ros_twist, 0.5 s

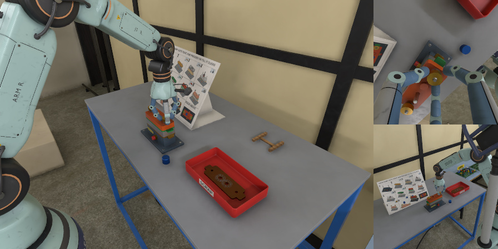R 460 216 126, 0 -1 -100, -97 -24 0, 31, tips 0 -22 147, 21 12 147, -21 12 147. Base. Camera 201 -495 568, 36 76 -53, 89 -45 -4

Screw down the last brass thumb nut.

twist: {linear: {x: 0.000, y: 0.000, z: 0.000}, angular: {x: 0.00, y: 0.00, z: 0.02}}
gripper: {position: 0.008}
thumb: {thumb_x: 0.000, thumb_y: 0.024, thumb_z: -0.006}
index: {index_x: -0.029, index_y: -0.016, index_z: -0.009}
middle: {middle_x: 0.025, middle_y: -0.014, middle_z: -0.007}
cmd_vel: {linear: {x: 0.000, y: 0.000}, angular: {z: 0.000}}
